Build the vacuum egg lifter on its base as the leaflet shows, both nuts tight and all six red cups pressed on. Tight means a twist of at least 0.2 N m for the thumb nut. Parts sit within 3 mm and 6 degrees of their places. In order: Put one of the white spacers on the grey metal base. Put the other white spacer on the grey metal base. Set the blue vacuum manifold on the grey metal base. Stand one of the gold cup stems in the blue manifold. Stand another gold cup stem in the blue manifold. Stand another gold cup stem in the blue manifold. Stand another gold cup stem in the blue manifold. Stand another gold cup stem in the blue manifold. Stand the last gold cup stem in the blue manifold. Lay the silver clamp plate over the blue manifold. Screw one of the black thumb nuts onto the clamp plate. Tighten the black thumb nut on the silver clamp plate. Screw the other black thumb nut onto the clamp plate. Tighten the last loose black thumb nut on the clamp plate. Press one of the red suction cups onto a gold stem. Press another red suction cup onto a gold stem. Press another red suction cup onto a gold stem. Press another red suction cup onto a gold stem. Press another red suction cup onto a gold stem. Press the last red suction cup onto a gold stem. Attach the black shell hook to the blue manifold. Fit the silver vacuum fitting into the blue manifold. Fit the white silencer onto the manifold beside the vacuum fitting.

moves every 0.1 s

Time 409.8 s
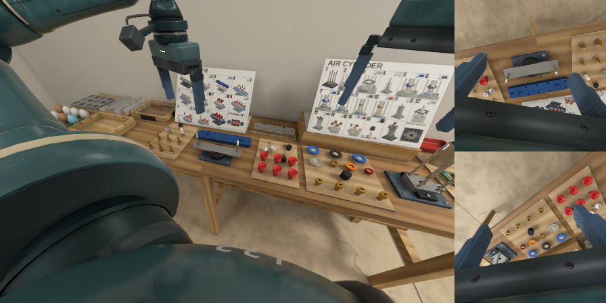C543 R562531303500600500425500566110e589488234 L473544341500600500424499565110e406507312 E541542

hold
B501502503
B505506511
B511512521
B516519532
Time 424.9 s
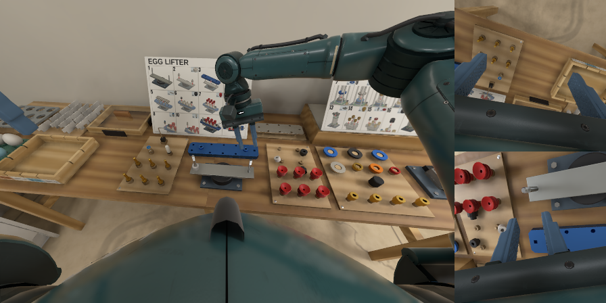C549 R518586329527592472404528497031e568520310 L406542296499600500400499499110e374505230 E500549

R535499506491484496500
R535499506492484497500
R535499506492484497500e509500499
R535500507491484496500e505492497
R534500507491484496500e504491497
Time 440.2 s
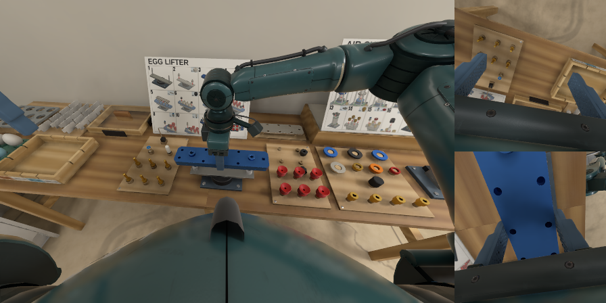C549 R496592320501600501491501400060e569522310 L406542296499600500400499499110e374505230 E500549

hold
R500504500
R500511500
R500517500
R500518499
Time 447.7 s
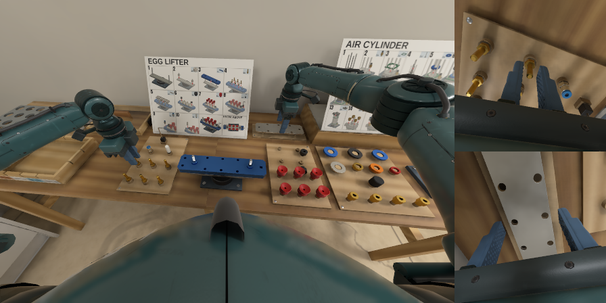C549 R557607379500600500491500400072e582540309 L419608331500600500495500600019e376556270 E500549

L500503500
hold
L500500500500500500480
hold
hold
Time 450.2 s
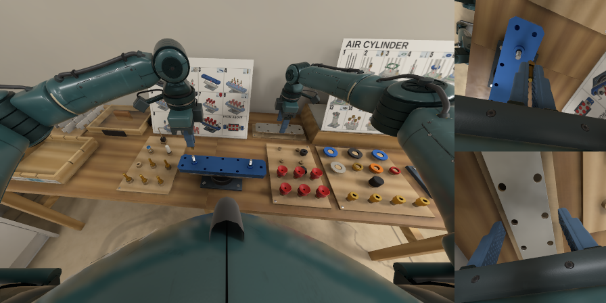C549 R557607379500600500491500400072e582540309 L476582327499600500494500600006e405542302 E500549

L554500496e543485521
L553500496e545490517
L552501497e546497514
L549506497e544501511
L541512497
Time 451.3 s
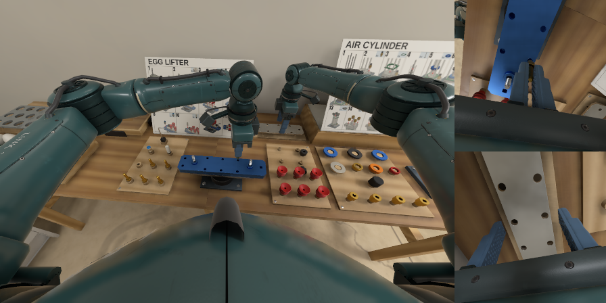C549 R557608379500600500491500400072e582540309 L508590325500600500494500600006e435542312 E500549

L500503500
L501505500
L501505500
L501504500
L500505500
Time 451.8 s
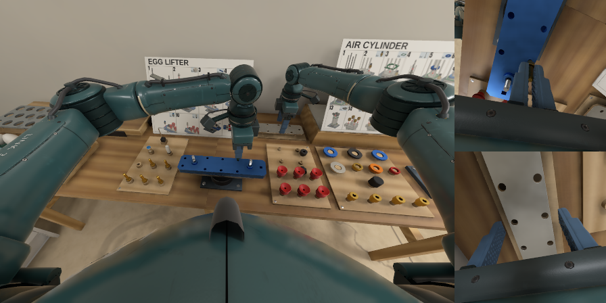C549 R557608379500600500491500400072e582540309 L509592325500600500494500600006e435543311 E500549

L500506500
L500508500
L500508500501500500500
L500505500
hold
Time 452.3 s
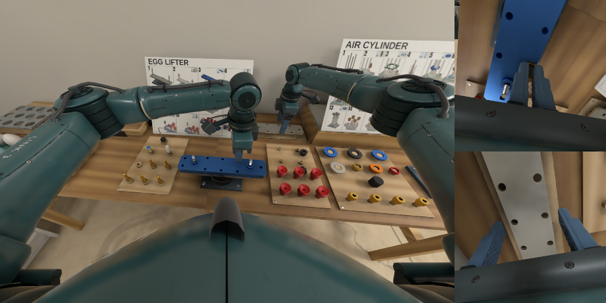C549 R557608379500600500491500400072e582540309 L509596325500600501494499600006e435545311 E500549

hold
L500502500499500500513
hold
L500501500
hold
hold
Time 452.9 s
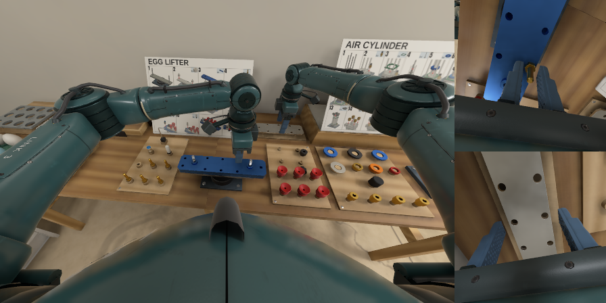C549 R557608379500600500491500400072e582540309 L509596325500600500494500600019e435545311 E500549

hold
L500490500
L497481500
L483478498501501500500
L466482496500502500500
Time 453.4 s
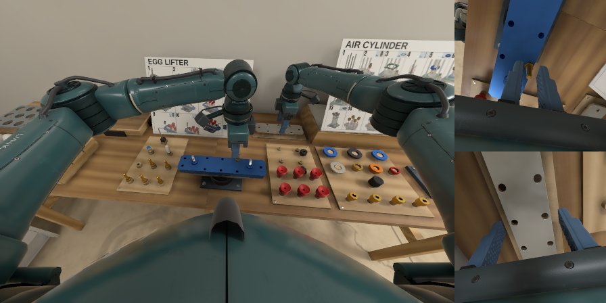C549 R557608379500600500491500400072e582540309 L504589325500600501495499600019e432542311 E500549

L454490495500502500500e456493491
L450497495500502500500
L448500494499502500500
L448500494499502501500
L447500494500502501500
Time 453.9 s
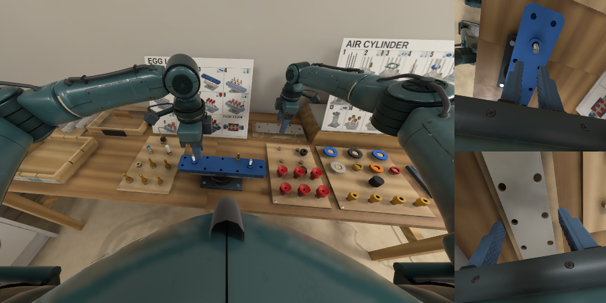C549 R557607379500600500491500400072e582540309 L477586322500600501499499600019e407541303 E500549

L448500494500502500500
L448501494499502500500
L448501495499503501500e462497467
L448500495
L448499494500502500500
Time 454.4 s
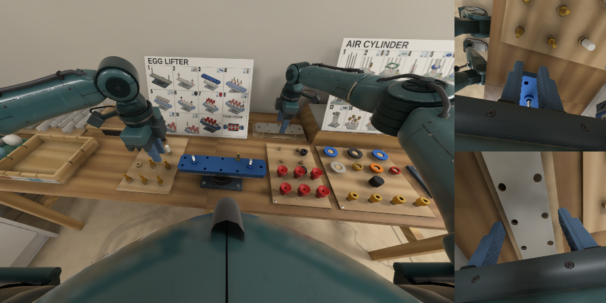C549 R557607379500600500491500400072e582540309 L449586318500600501503499600019e385541285 E500549

L449500494500502500500
L448500494500502500500
L448501495499502501500
L450504495499502501500
L464518496
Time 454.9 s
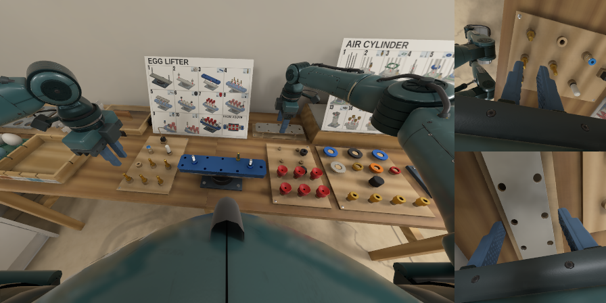C549 R557607379500600500491500400072e582540309 L421588315500600500507500600019e371541263 E500549

L478531498500501500500
L491532499
L497524500e499502497
L500512500e500499500
hold
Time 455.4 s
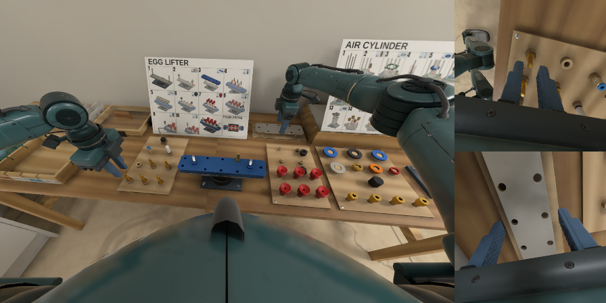C549 R557608379500600500491500400072e582540309 L418601315500600500508500600019e369543258 E500549

hold
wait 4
L501500500
hold
hold
hold
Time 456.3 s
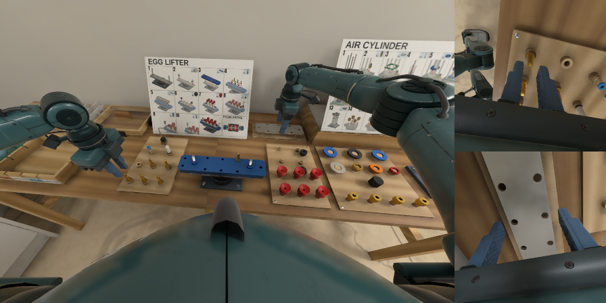C549 R557608379500600500491500400072e582540309 L418601315500600500508500600019e369543258 E500549

L500509500
L500517500
L500521500
L500518500
L500511500
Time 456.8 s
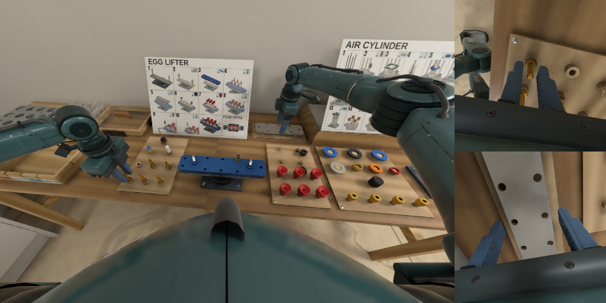C549 R557608379500600500491500400072e582540309 L418609315500600500508500600019e370545258 E500549

hold
hold
L500500500500500500480
hold
hold
hold
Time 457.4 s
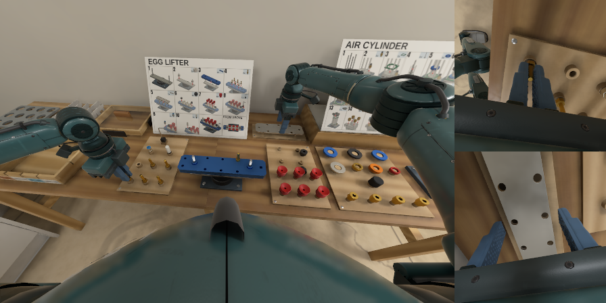C549 R557608379500600500491500400072e582540309 L418609315500600500508500600007e370545259 E500549

hold
hold
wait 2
L500493500
L500483500
L500472500
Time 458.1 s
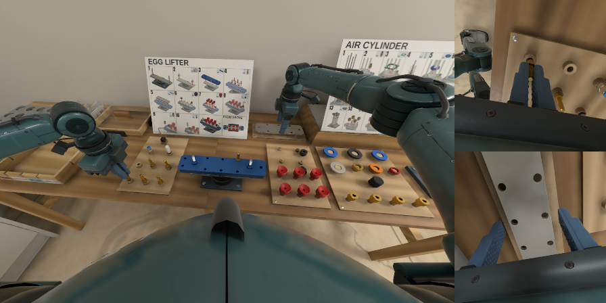C549 R557608379500600500491500400072e582540309 L418604315500600500508500600006e370544258 E500549

L502465499
L513464499
L526470500
L540482500e512497531
L549493500e517498538
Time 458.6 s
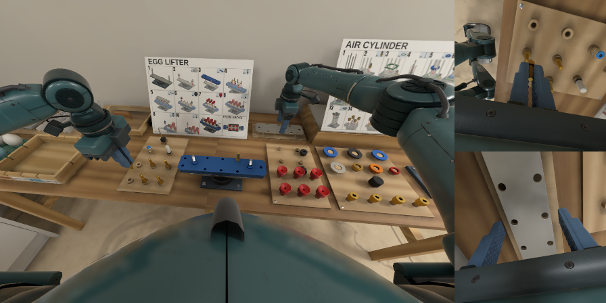C549 R557607379500600500491500400072e582540309 L431590315499600500508500600006e372541266 E500549

L553499499
L554500500501500500500
L553500500
L553501499
L553501499
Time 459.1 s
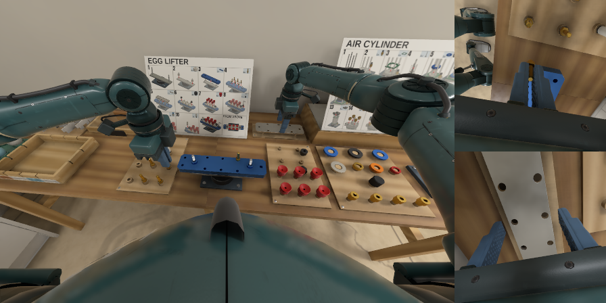C549 R557607379500600500491500400072e582539309 L460589315499600501508499600006e388542288 E500549

L553500500
L553500500
L553500499
L553500499
L553499500e549496521
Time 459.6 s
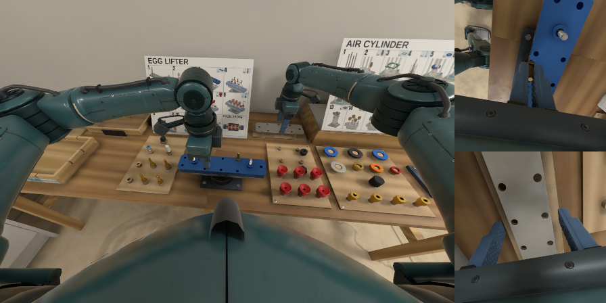C549 R557607379500600500491500400072e582540309 L488589315499600501508499600006e412543305 E500549

L551499500
L547500499
L536503499
L523504500
L511503500
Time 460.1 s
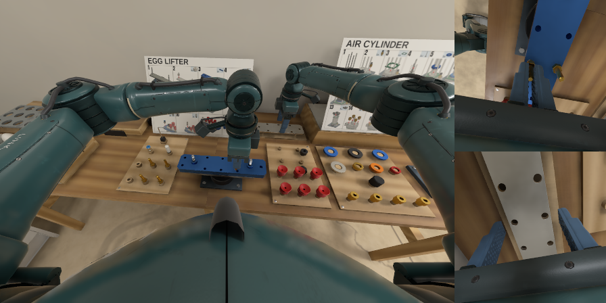C549 R557607379500600500491500400072e582540309 L508590315499600501508499600006e433542311 E500549

hold
hold
hold
hold
L500503500
L500506500
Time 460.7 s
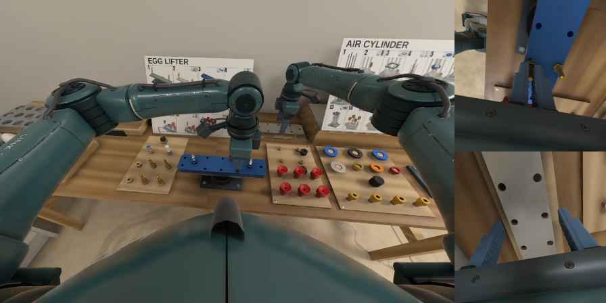C549 R557607379500600500491500400072e582540309 L508591314500600501508499600006e434543311 E500549

L500507500
L500506500
L500507500
L500509500
L500506500
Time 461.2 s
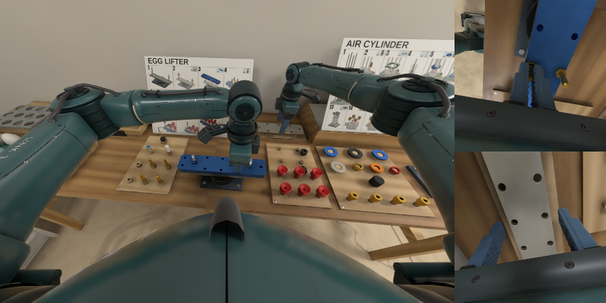C549 R557607379500600500491500400072e582540309 L508595314500600501508499600006e433545311 E500549

L500502500501500500500
hold
hold
L500501500500500500514
hold
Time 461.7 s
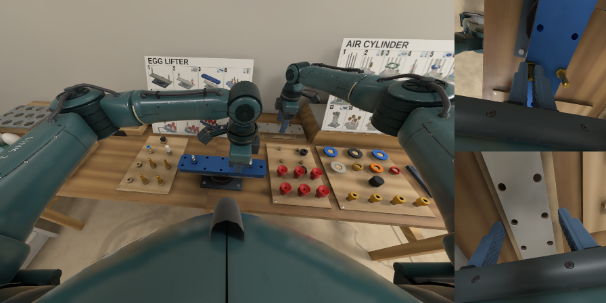C549 R557607379500600500491500400072e582540309 L508595314500600502508498600012e433545311 E500549

hold
hold
L500500500
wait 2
L499489500
L496479501
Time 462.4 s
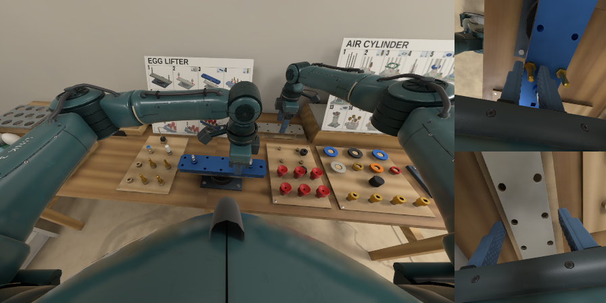C549 R557607379500600500491500400072e582540309 L508594314500600502508498600020e433544311 E500549

L480478505
L462484508
L450491511499500500500e452495488
L446497511e451497484
L445500511e451500480
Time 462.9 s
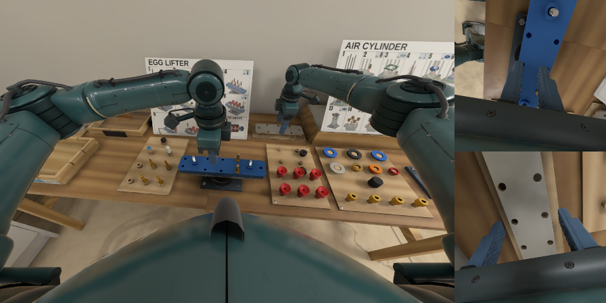C549 R557608379500600500491500400072e582540309 L488587319500600501508499600020e415542306 E500549

L445501512e454502477
L445499512e456500474
L444500512e460500472
L445500512e462500470
L445500512e467499470
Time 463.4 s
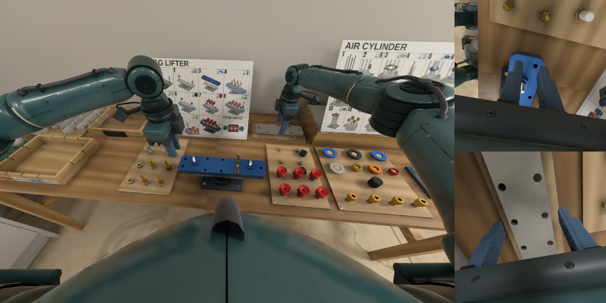C549 R557608379500600500491500400072e582540309 L458588325500600501508499600020e391542292 E500549

L446500511e472498471
L447503511e476498472
L458517509499500500500
L472530506
L486532504
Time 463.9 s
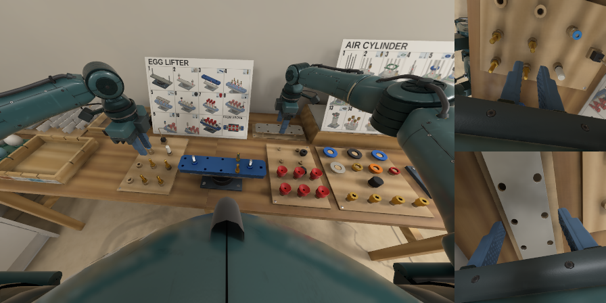C549 R557608379500600500491500400072e582540309 L434594330500600500508500600020e380544278 E500549

L496525501
L500514500
hold
hold
hold
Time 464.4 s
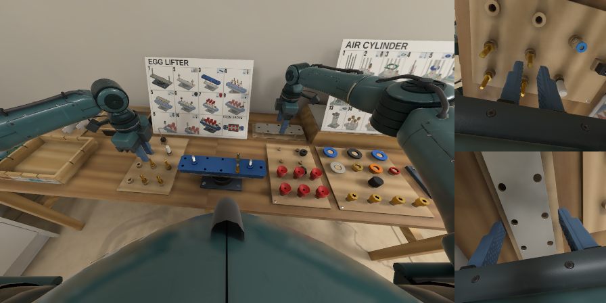C549 R557608379500600500491500400072e582540309 L433601330500600500508500600020e379546278 E500549

L500508500
L500517500
L500521500500500501500
L500518500
L500511500
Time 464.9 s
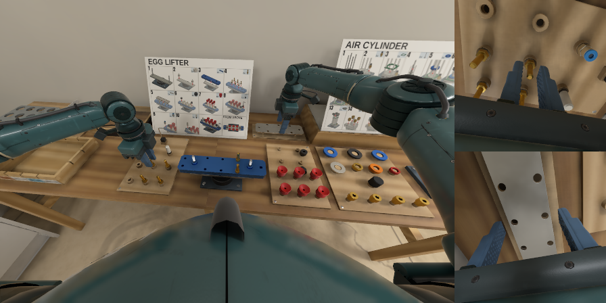C549 R557608379500600500491500400072e582540309 L433609330499600500508500600020e380549278 E500549

hold
hold
L500500500500500500479
hold
hold
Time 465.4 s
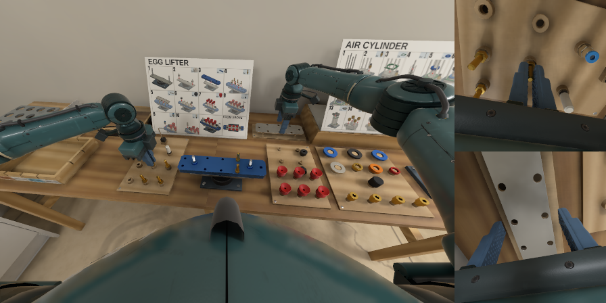C549 R557608379500600500491500400072e582540309 L433609330499600500508500600007e380549278 E500549

hold
hold
hold
L500492500
L500484500
L500473500
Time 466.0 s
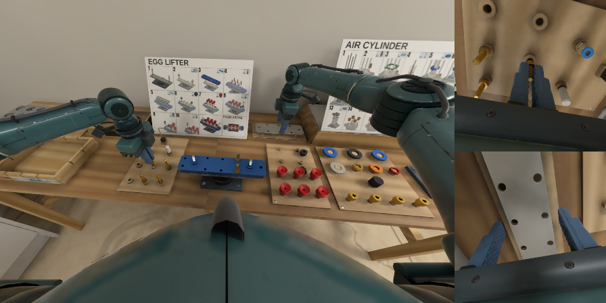C549 R557608379500600500491500400072e582540309 L433605330499600500508500600006e380548278 E500549

L500464500
L500455500e499483501
L504452499e502482505
L519463498500500500500e509485514
L537479498
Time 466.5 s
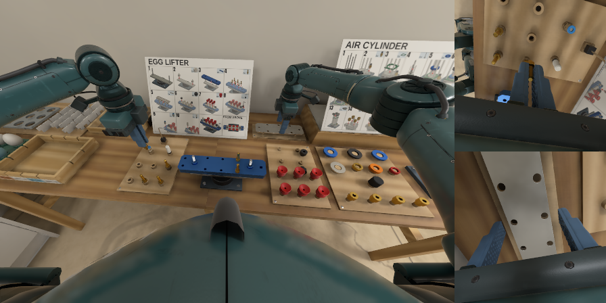C549 R557607379500600500491500400072e582540309 L438583330499600501508499600006e381540281 E500549

L548490498
L551497497
L553500496
L552501497
L552501497
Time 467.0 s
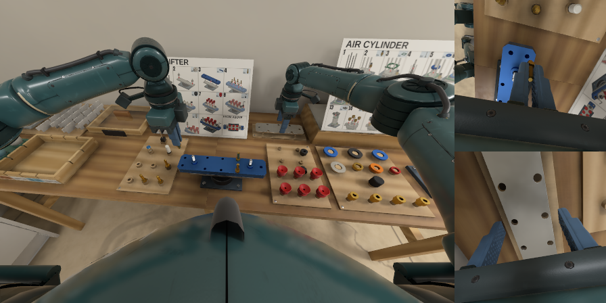C549 R557607379500600500491500400072e582540309 L466582328499600500508500600006e397539297 E500549

L553500497e539496525
L553500497501500499500
L552501497
L546508497
L539515498
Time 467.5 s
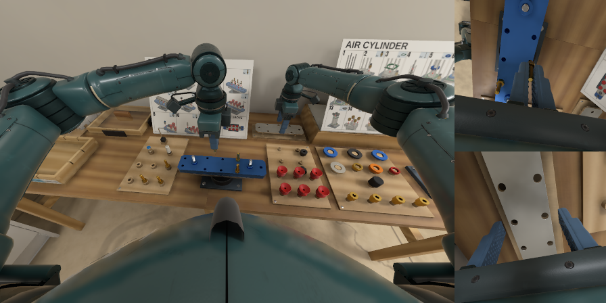C549 R557608379500600500491500400072e582540309 L493585327499600501508499600006e419539308 E500549

L522520499
L507520500
L500512500
hold
hold
hold
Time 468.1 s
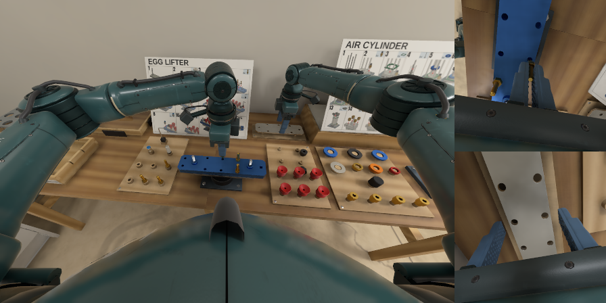C549 R557608379500600500491500400072e582540309 L496591327500600501508499600006e424543309 E500549

L500501499501500500500
L499502499
L499503499
L500503500
L500504500
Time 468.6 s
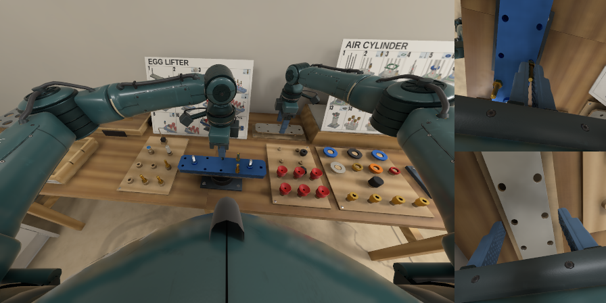C549 R557608379500600500491500400072e582540309 L496592326500600502508498600006e423544309 E500549

L500506500
L500508500
L500508500
L500505500
L500502500
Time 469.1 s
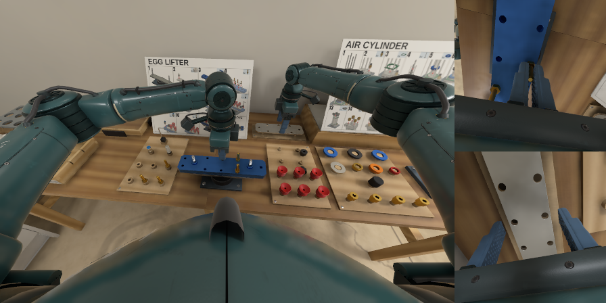C549 R557608379500600500491500400072e582540309 L496596326500600502508498600006e423545309 E500549

hold
hold
hold
L500500500500500500514
hold
hold
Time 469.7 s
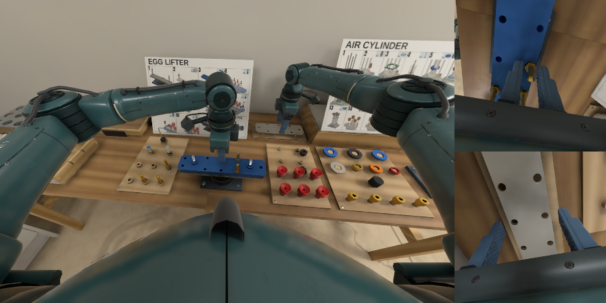C549 R557608379500600500491500400072e582540309 L496596326500600502508498600020e423546309 E500549

hold
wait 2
L500491500
L497482499
L484479497e486485497
Re499500500 L469482494e472488492
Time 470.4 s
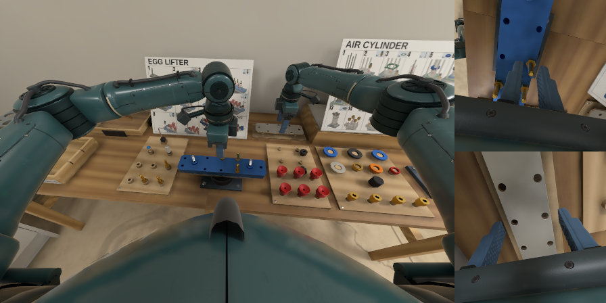C549 R557607379500600500491500400072e582540309 L494589326500600502508498600020e421541309 E500549

L457489492
L452496491
L450501491
L450500491499500501500
L450500490
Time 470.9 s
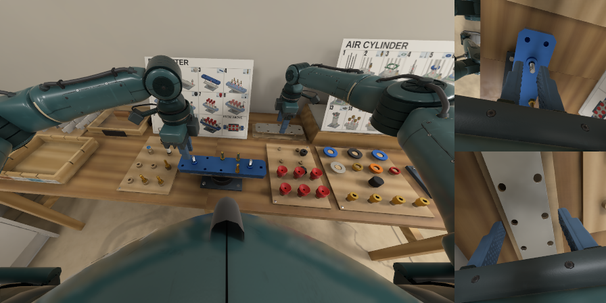C549 R557608379500600500491500400072e582540309 L469587321500600502508498600020e398541297 E500549

L450500490
L450500490499500500500
L450501491e465496460
L451501491
L453504491
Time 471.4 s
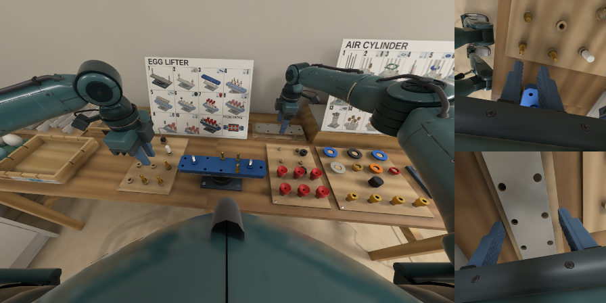C549 R557608379500600500491500400072e582540309 L442587316500600501508499600020e378541276 E500549

L466519494
L481533497
L493533499
L498523500
L500512500
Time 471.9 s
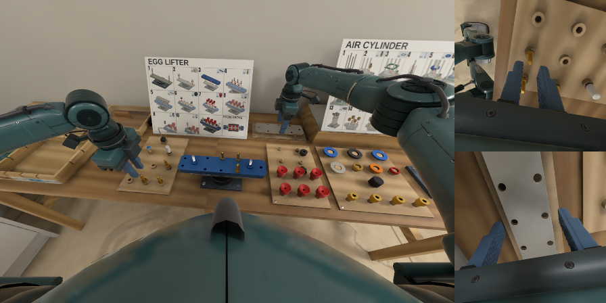C549 R557608379500600500491500400072e582540309 L432600314499600501508499600020e373544267 E500549

hold
hold
hold
L500508500499500500500
L500517500
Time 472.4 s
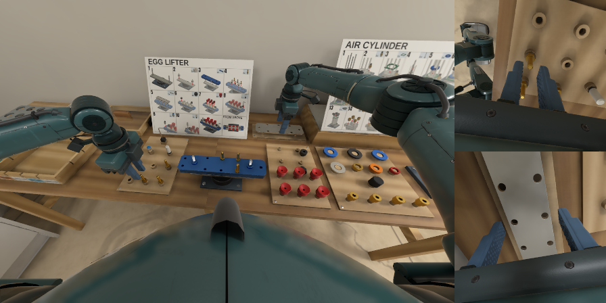C549 R557608379500600500491500400072e582540309 L432603314499600500508500600020e373545267 E500549

L500520500
L500518500
L500511500
L500504500
hold
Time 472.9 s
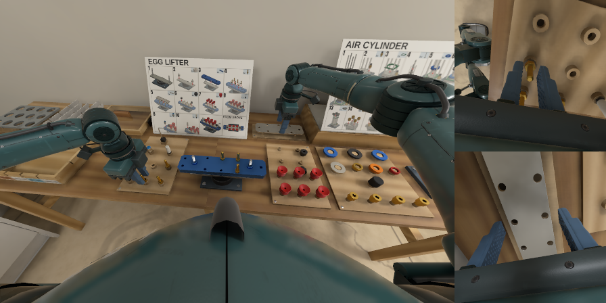C549 R557608379500600500491500400072e582540309 L432609314499600500508500600020e374548267 E500549

L500500500500500500479
hold
hold
hold
hold
hold
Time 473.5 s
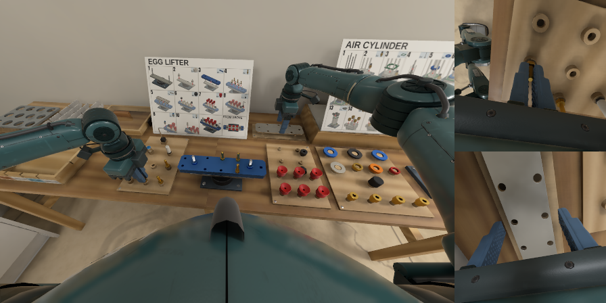C549 R557608379500600500491500400072e582540309 L432609314499600500508500600006e374548267 E500549

L500493500
L500484500
L500473500
L502467500
L511464500e503486510
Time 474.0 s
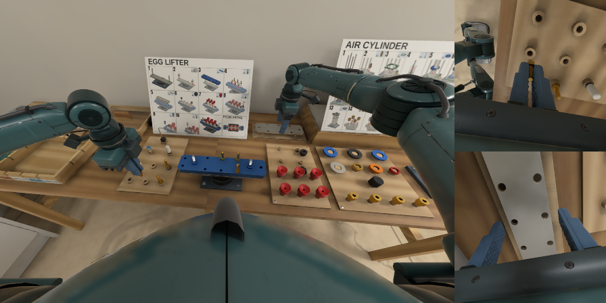C549 R557608379500600500491500400072e582540309 L433597314500600500508500600006e373545267 E500549

L522467500e511488521
L536480501
L547494501
L552501501
L551500501501500500500
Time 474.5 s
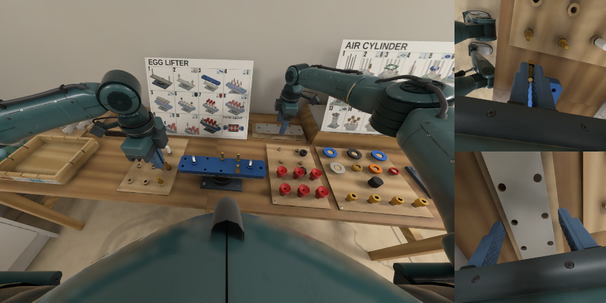C549 R557608379500600500491500400072e582540309 L455591314499600500508500600006e384543284 E500549

L551500501e537500537
L552500501e541499535
L551499502e542500531
L550500501501500499500e544499527
L549500501
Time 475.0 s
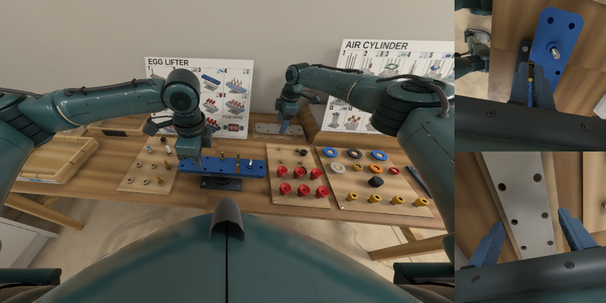C549 R557608379500600500491500400072e582540309 L482590315499600501508499600006e406543303 E500549

L546500501
L534502501
L522504500
L510503500
hold
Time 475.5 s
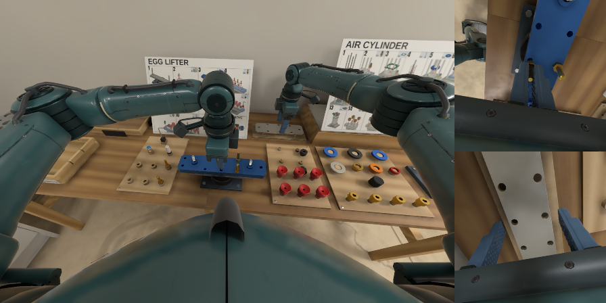C549 R557608379500600500491500400072e582540309 L496591315500600502508499600006e421543309 E500549

hold
hold
hold
L500503500
L500506500501500500500
L500507500
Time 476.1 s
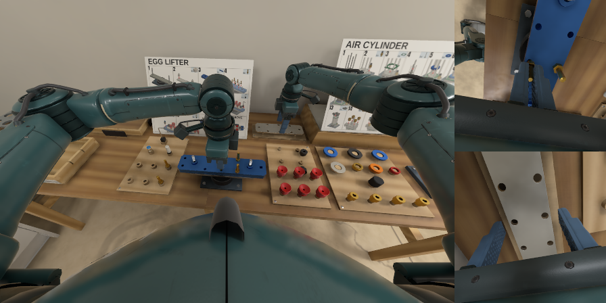C549 R557608379500600500491500400072e582540309 L495593316500600502508498600006e421544309 E500549

L500506499
L500507500
L500509500
L500506500
hold
